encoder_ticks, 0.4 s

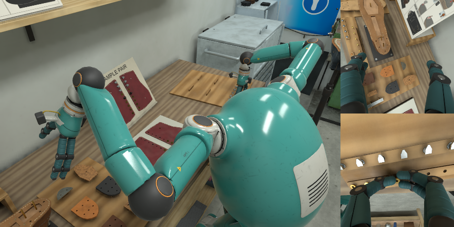R joints 82 109 -69 123 -83 71 -72, 391 -401 840, 0 0 -100, 31 -95 0, 2, tips 0 -11 129, 12 7 130, -12 10 131. L joints 117 146 -62 119 -94 104 -6, 244 625 1129, 20 54 -82, 98 -7 19, 126, tips 0 75 145, 12 -74 147, -12 -74 147. Torso joints 391. Base. Camera -338 676 1611, 64 -50 -58, -62 -79 0
2986,3283,1266,3444,1108,2854,1228,2,0,-11,129,12,7,130,-12,10,131,3380,3715,1344,3401,981,3235,1985,126,0,75,145,12,-74,147,-12,-74,147,391,0,0,2048

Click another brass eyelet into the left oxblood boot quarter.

2994,3290,1277,3444,1122,2869,1224,0,0,-9,129,12,7,130,-12,7,130,3380,3715,1344,3401,981,3235,1985,126,0,75,145,12,-74,147,-12,-74,147,391,0,0,2048
